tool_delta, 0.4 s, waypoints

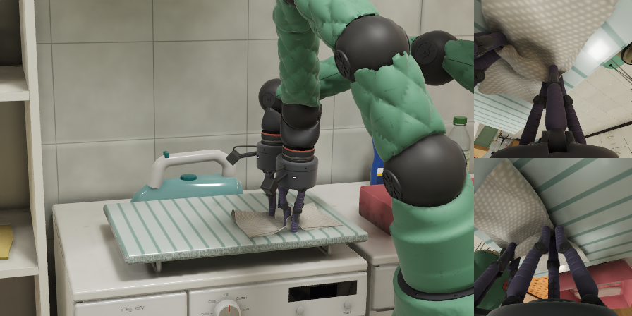R 87 512 1624, 1 100 -1, -37 1 93, 10. L 118 517 1538, -4 99 10, 98 6 -18, 8. Camera 592, 0 24 97, 100 -1 0

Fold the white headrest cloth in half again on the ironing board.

R500494504499500500495 L501499501499499500499
